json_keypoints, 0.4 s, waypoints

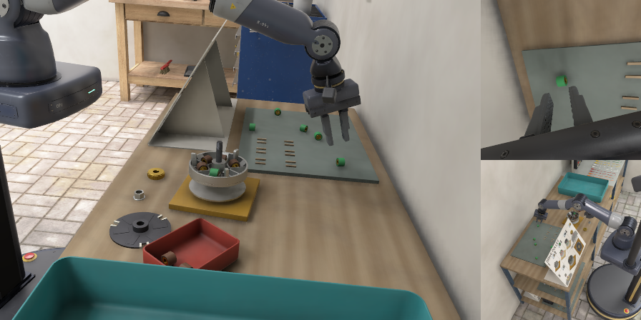R 778 131 81, 28 12 -95, -87 -38 -31, 26. Base. Camera 796 -797 445, -22 87 -44, 96 28 7
{"arm": {"points": [744.6, 116.4, 194.9, 798.6, 139.7, 87.8, 758.4, 122.2, 73.7]}, "base": [0.0, 0.0, 0.000]}

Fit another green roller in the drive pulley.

{"arm": {"points": [756.5, 119.0, 148.0, 810.6, 142.2, 41.0, 770.3, 125.1, 26.8]}}
